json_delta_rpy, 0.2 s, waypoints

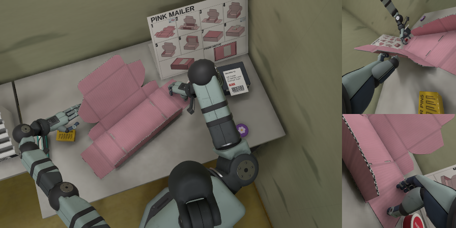R 454 -325 815, 0 2 -100, 96 27 1, 55, tips 6 8 105, 17 72 107, 3 80 105, -11 80 102. L 629 94 884, -2 -27 -96, 3 96 -27, 39, tips 45 -74 63, 27 -125 66, 4 -126 89, -15 -119 85. Base. Camera 75 55 2143, 24 -22 -95, -66 -75 0

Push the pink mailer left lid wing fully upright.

{"right": {"position": {"x": -7.3, "y": 8.5, "z": -5.7}, "rotation": {"roll": 0.4, "pitch": 0.2, "yaw": 0.1}, "thumb": {"thumb_x": 7.0, "thumb_y": -1.0, "thumb_z": 0.0}, "index": {"index_x": 0.0, "index_y": 3.0, "index_z": -1.0}, "middle": {"middle_x": 0.4, "middle_y": -1.9, "middle_z": 0.2}, "ring": {"ring_x": 0.1, "ring_y": -0.5, "ring_z": 0.0}}, "left": {"position": {"x": 0.7, "y": 0.0, "z": -0.6}, "thumb": {"thumb_x": -0.5, "thumb_y": 0.7, "thumb_z": 0.0}, "index": {"index_x": 1.0, "index_y": 1.0, "index_z": 1.0}, "middle": {"middle_x": 0.0, "middle_y": -0.2, "middle_z": -0.2}, "ring": {"ring_x": 0.1, "ring_y": 0.0, "ring_z": 0.0}}}
